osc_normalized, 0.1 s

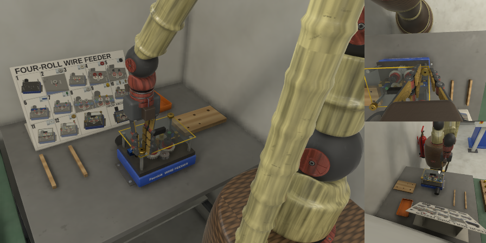R 436 194 155, 0 0 -100, -13 99 0, 23. Base. Camera -198 441 726, 71 -42 -57, -46 -88 8

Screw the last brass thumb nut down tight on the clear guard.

[0.000, 0.000, 0.005, -0.001, 0.000, -0.310, 0.80, 0.000, 0.000, 0.000]
